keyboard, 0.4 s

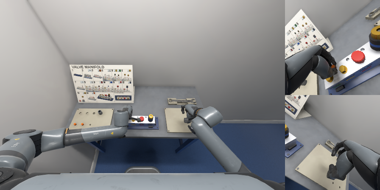R 270 604 308, 0 100 -1, -1 1 100, 16, tips 17 24 107, 26 69 109, 6 44 75, -13 40 66. L -90 681 348, 0 100 1, 0 1 -100, 8, tips 17 -33 123, 25 -58 124, 6 -57 124, -14 -43 56. Base. Head 0 52. Camera 752, 0 78 62, 100 0 0

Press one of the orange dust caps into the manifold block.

L> r8 z22 thumb 0 12 0 index 1 -9 0 middle 0 -14 1 ring 0 0 4
